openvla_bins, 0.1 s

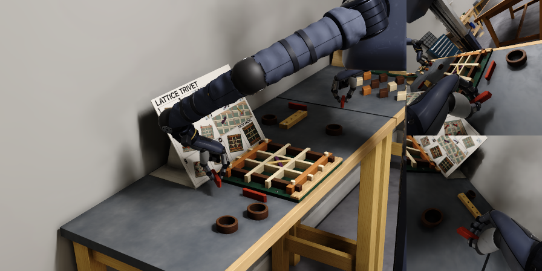R 521 -137 2212, -1 91 41, -96 -12 24, 7, tips 15 36 124, 24 58 125, 7 58 125, -10 43 56, -22 42 51. L 37 118 1773, 13 91 40, -96 21 -16, 7, tips 15 -36 124, 24 -58 125, 6 -58 125, -10 -43 56, -22 -42 51. Base. Camera 866, -6 -92 -39

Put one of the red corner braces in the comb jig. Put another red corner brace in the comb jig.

122 133 115 128 125 126 0 128 128 128 128 128 128 128 128 128 128 128 128 128 128 128 129 123 126 128 128 128 0 128 128 128 128 128 128 128 128 128 128 128 128 128 128 128 128 128 128
